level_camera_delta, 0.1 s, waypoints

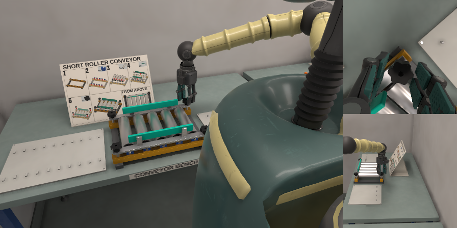R 63 557 952, 0 100 0, 73 0 -68, 48. Base. Camera 659, -1 56 83, 100 2 0

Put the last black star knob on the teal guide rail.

R500501500501448500500 B500500500
